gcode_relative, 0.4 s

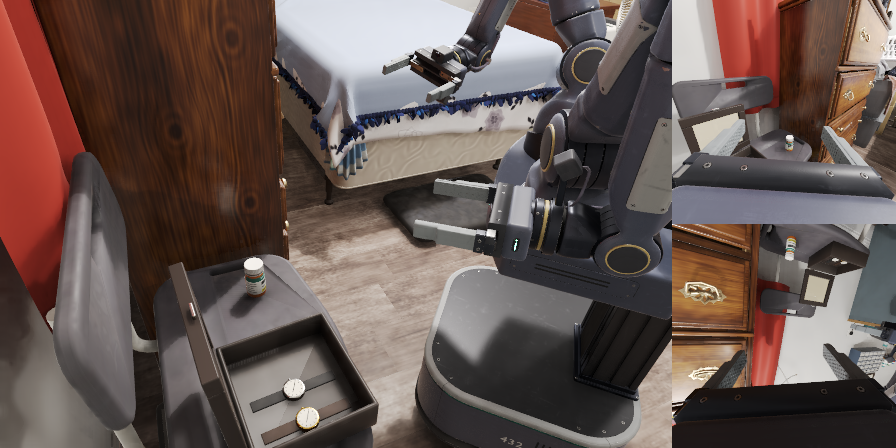R 389 -24 831, 40 91 -7, -90 38 -22, 110. L 241 373 812, 100 2 -7, 2 -100 -6, 110. Camera 168 888 1154, 31 -74 -60, -92 -39 2

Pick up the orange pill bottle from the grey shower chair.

T1 G91 G1 X0.1 Y-0.4 Z0.5
T2 G91 G1 X20.3 Y-5.0 Z-14.0 A-0.2 B0.7 C1.0 S102.0
